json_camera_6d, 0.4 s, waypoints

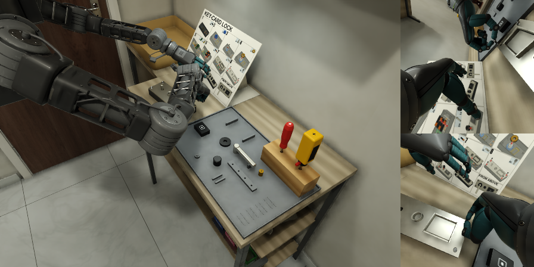R -31 -134 1158, -32 58 75, 74 -33 58, 0, tips 17 35 107, 19 53 108, 6 44 64, -10 42 57. L -19 -272 1240, 50 44 75, -71 -28 64, 96, tips 15 12 123, 21 -106 124, 4 -106 125, -13 -107 122. Base. Camera 783, -1 -71 -71
{"right": {"position": [-0.031, -0.134, 1.158], "rotation": [-0.585, -0.741, 0.329, 0.745, -0.331, 0.579], "gripper": 0.000, "thumb": [0.017, 0.035, 0.107], "index": [0.019, 0.053, 0.108], "middle": [0.006, 0.044, 0.064], "ring": [-0.010, 0.042, 0.057]}, "left": {"position": [-0.019, -0.272, 1.240], "rotation": [-0.490, 0.853, -0.177, -0.715, -0.278, 0.642], "gripper": 0.096, "thumb": [0.015, 0.012, 0.123], "index": [0.021, -0.106, 0.124], "middle": [0.004, -0.106, 0.125], "ring": [-0.013, -0.107, 0.122]}, "base": [0.000, 0.000, 0.000]}

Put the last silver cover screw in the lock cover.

{"right": {"position": [-0.032, -0.128, 1.161], "rotation": [-0.584, -0.688, 0.430, 0.746, -0.246, 0.619], "gripper": 0.000, "thumb": [0.018, 0.038, 0.105], "index": [0.020, 0.049, 0.106], "middle": [0.006, 0.044, 0.065], "ring": [-0.010, 0.041, 0.057]}, "left": {"position": [-0.019, -0.272, 1.239], "rotation": [-0.491, 0.853, -0.177, -0.715, -0.278, 0.642], "gripper": 0.096, "thumb": [0.015, 0.012, 0.123], "index": [0.021, -0.106, 0.124], "middle": [0.004, -0.106, 0.125], "ring": [-0.013, -0.107, 0.122]}, "base": [0.000, 0.000, 0.000]}
